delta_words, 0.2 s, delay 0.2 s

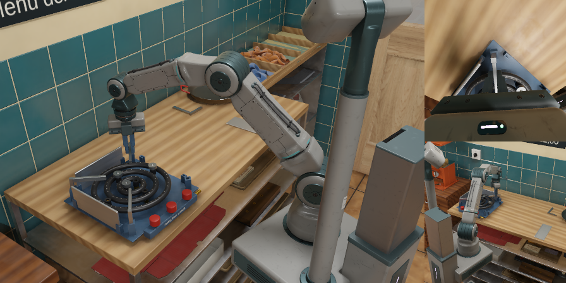R -267 748 1163, 0 100 0, 99 0 16, 7. Base. Camera 845, 0 53 85, 100 0 0

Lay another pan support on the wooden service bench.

R right 5 up 57 away 7 close 7
